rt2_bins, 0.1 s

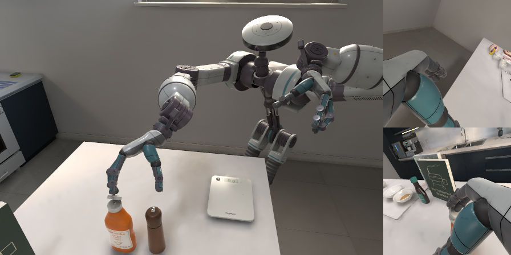R 993 322 248, 39 61 -69, 84 -54 -1, 104, tips 21 -4 153, 30 120 155, 6 120 154. L 510 467 390, 81 -8 -59, -4 -100 8, 119, tips 21 13 152, 30 -130 154, 6 -130 154. Camera 1162 819 728, -51 -70 -50, -81 59 0

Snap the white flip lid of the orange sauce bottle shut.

0 130 130 124 128 128 128 31 128 128 128 128 128 128 128 128 128 128 128 128 128 128 128 0 128 128 128 128 128 128 128 128 128
